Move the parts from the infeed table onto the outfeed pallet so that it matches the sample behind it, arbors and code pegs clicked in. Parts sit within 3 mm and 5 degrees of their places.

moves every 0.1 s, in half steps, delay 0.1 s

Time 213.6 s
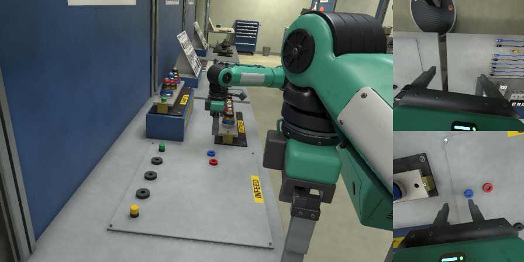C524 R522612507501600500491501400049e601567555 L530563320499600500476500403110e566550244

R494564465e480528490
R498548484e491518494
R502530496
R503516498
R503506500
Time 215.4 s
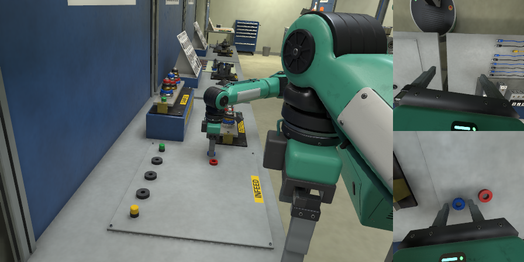C524 R520631499500600500491500400049e596575552 L530563320499600500476500403110e566550244

hold
hold
R501498502498500501460
R501500502498500501460
R503500500500500500462
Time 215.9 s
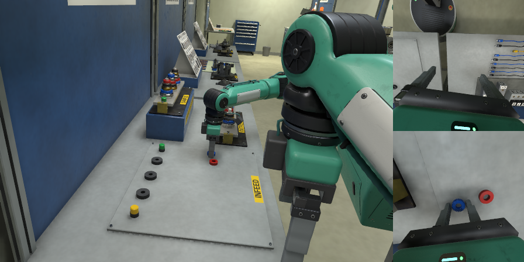C524 R520633499500600500491500400032e596575552 L530563320499600500476500403110e566550244

hold
hold
hold
R500484500
R501466502
R505440506
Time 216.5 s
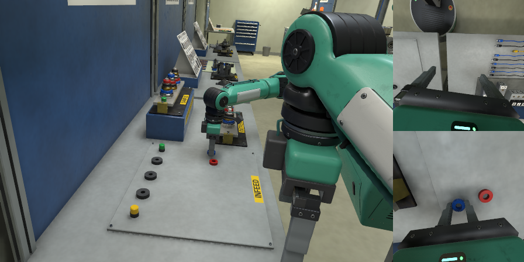C524 R520631499500600500491500400031e596575552 L530563320499600500476500403110e566550244

R508416517
R512406536
R516412555
R522424573
R527434582e552468516
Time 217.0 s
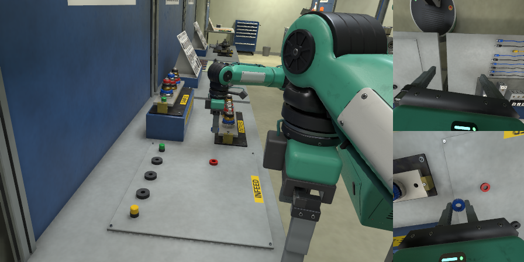C524 R522611506500600500491500400031e601567555 L530563320499600500476500403110e566550244

R529444588e552472513
R529452593e557478513
R531464599e557484510
R531474602e553486508
R532486603
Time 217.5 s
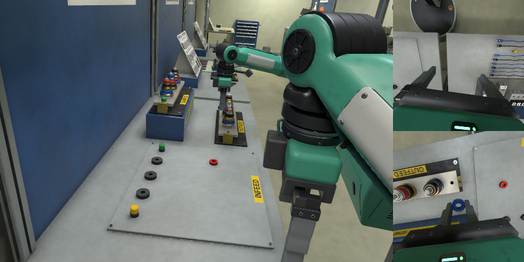C524 R531596534500600499491499400031e617561559 L530563320499600500476500403110e566550244

R533492605
R533496605503500500500
R534500602
R531502599
R529504593
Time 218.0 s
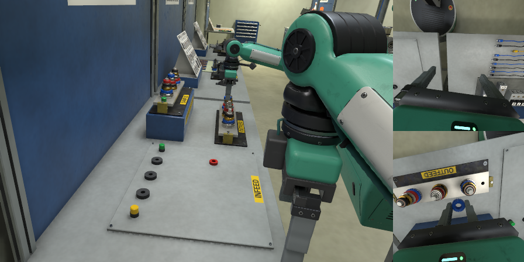C524 R539595562500600499491499400031e630559559 L530563320499600500476500403110e566550244

R523512575
R517520550
R508520524
R505516506
R502508499
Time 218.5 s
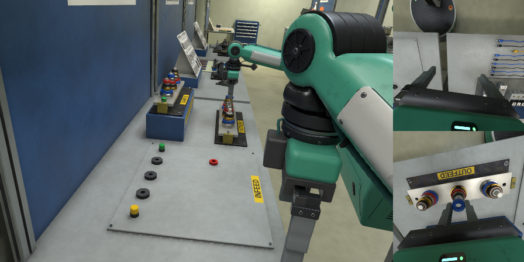C524 R544599577500600500491500400031e634559559 L530563320499600500476500403110e566550244

hold
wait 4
R502496496
hold
R502498499
hold
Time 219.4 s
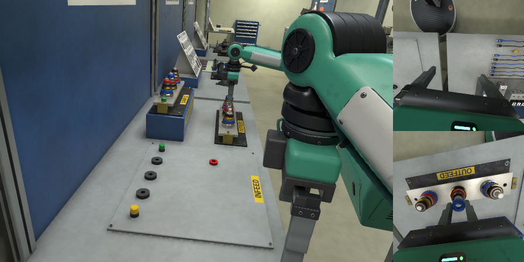C524 R544600577500600500491500400031e634559559 L530563320499600500476500403110e566550244

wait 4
R502500499
R502506499
R502510499
R502510499
R502508499
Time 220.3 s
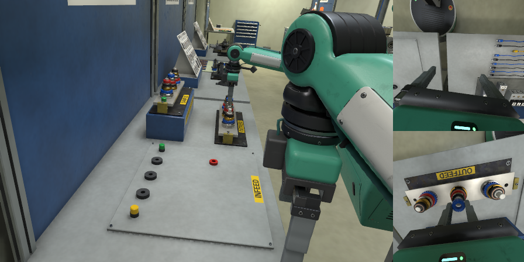C524 R544602577500600500491500400031e634559559 L530563320499600500476500403110e566550244

R502508499
R502510499
R502514499
R502512499
R502510499
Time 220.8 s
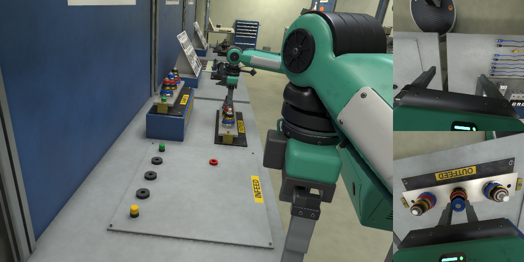C524 R544605577500600500491500400031e634560559 L530563320499600500476500403110e566550244

R502508499
hold
hold
R502500499500500500515
R502500499500500500513
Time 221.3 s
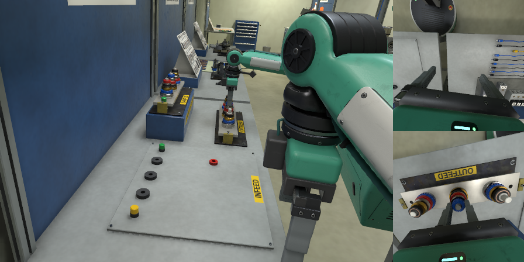C524 R544607577500600500491500400031e635560559 L530563320499600500476500403110e566550244

hold
hold
R503494498
R503482498
R501468494
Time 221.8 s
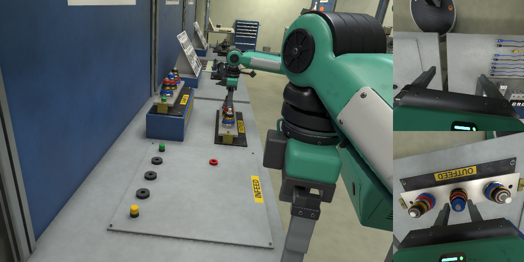C524 R544606577500600500491500400044e635560559 L530563320499600500476500403110e566550244

R496456481
R491450462
R486462431
R480482403500500500504
R477492392e471496502
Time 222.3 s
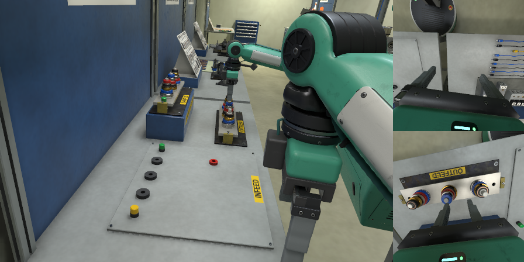C524 R541596566500600500491500400044e633559559 L530563320499600500476500403110e566550244

R476498391
R476502391
R476508391
R477514392
R478520394
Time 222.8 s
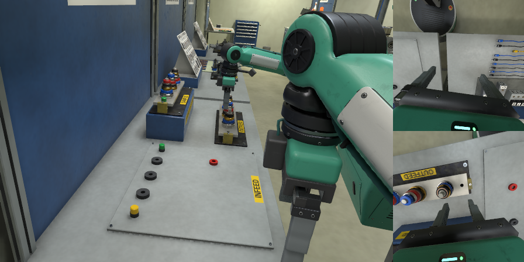C524 R534597536500600501491501400048e623560559 L530563320499600500476500403110e566550244

R478526394
R480530396
R480536396e432516486
R479538398
R479538401
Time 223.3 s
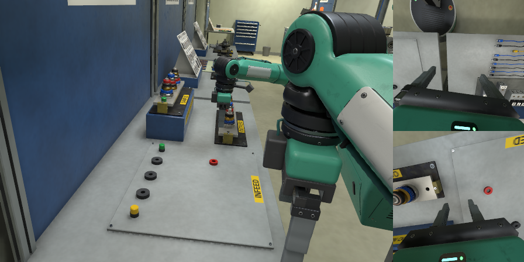C524 R527606507500600501491501400048e607565557 L530563320499600500476500403110e566550244

R480544403
R481554412
R487564425
R493560450498500501500
R496552475
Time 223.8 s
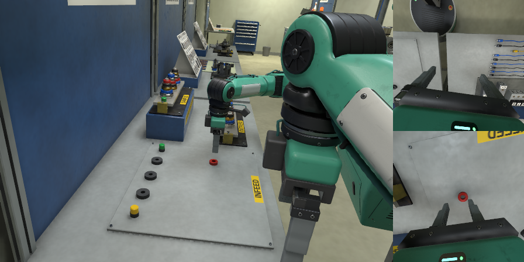C524 R522619485500600501491501400048e588574549 L530563320499600500476500403110e566550244

R500536490e494510495
R502522499
R501508502
hold
hold
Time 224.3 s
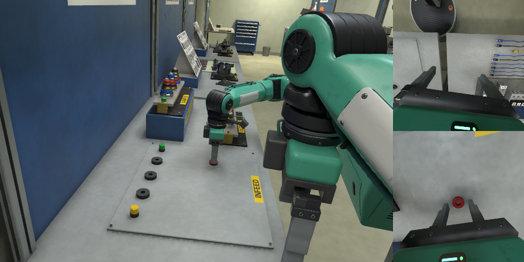C524 R521629482500600500491500400048e587577548 L530563320499600500476500403110e566550244

hold
hold
R502500503
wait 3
R503508500
R503518500
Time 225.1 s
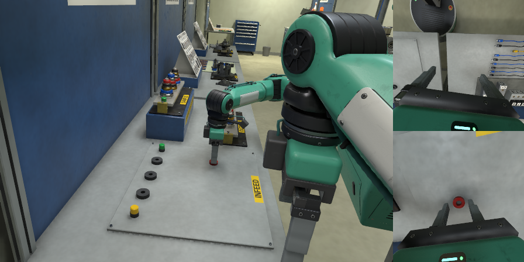C524 R522629482500600500491500400048e587577548 L530563320499600500476500403110e566550244

R503518500
R503512498
hold
hold
R501498502500500500460
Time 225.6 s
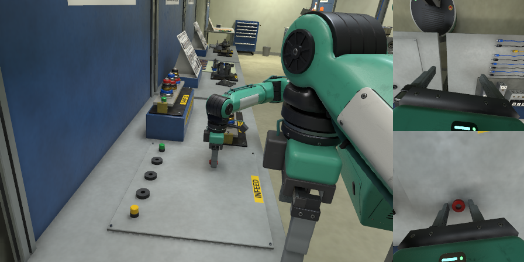C524 R522633482500600500491500400048e587579548 L530563320499600500476500403110e566550244

R501500502500500500460
R501500502500500500460
hold
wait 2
R503486500
R501468502
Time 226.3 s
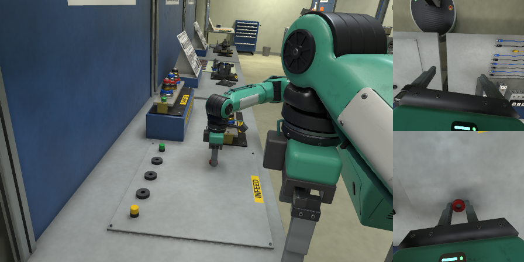C524 R522633482500600500491500400031e587579548 L530563320499600500476500403110e566550244

R503440508
R507420520
R515414544
R522422566
R525436581
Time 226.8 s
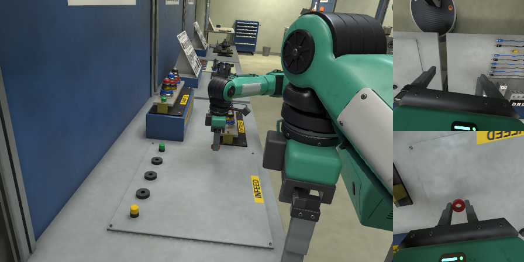C524 R523616487500600500491500400031e590572550 L530564320499600500476500403110e566550244

R527448590
R529454593e570468523
R528456594
R529458596
R530464597
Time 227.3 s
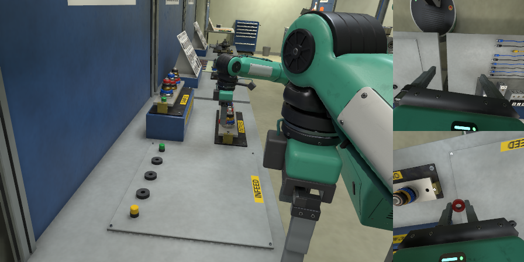C524 R530602511500600500491500400031e609563557 L530563320499600500476500403110e566550244

R530470600
R530478600
R530488600
R529500593
R523512570
